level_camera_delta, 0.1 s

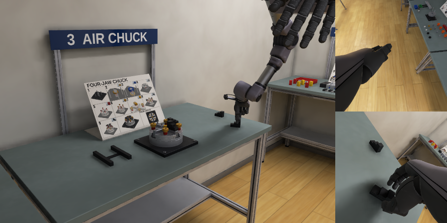R 391 517 1503, 0 100 -1, 28 1 96, 38, tips 15 20 124, 23 73 125, 5 73 125, -11 40 66, -27 37 59. L 248 8 604, -16 87 47, 48 -35 80, 29, tips 55 -104 74, 30 -143 97, 5 -154 102, -20 -144 98, -44 -120 88. Base. Camera 1410, 0 30 95, 100 -1 0

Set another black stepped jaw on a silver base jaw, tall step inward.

R501516500500500500493t500504500i500495500m500495500r500500500l500501500 L500500500500500500499t500500500i500500501m500500500r500500500l500498497 B500500500
